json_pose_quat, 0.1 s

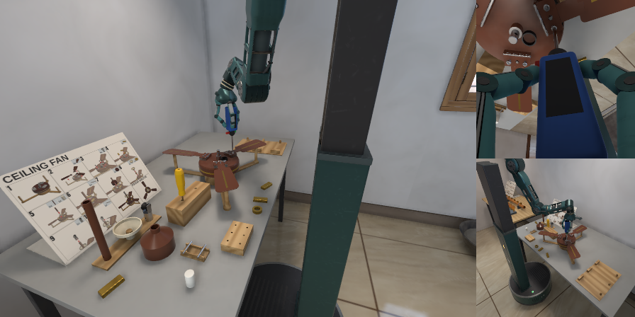R 321 -293 985, -19 11 -98, -96 -21 16, 39, tips 0 -25 151, 30 17 153, -20 12 156. Base. Camera -65 596 1249, 34 -85 -41, -93 -36 -3
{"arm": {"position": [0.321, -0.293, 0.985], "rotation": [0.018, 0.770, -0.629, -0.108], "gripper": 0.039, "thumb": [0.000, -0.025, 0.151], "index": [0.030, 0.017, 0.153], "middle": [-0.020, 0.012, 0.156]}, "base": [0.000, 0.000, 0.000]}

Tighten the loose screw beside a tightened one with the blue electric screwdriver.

{"arm": {"position": [0.320, -0.292, 0.979], "rotation": [0.017, 0.769, -0.629, -0.110], "gripper": 0.024, "thumb": [0.000, -0.003, 0.140], "index": [-0.006, -0.003, 0.133], "middle": [-0.009, 0.005, 0.152]}}
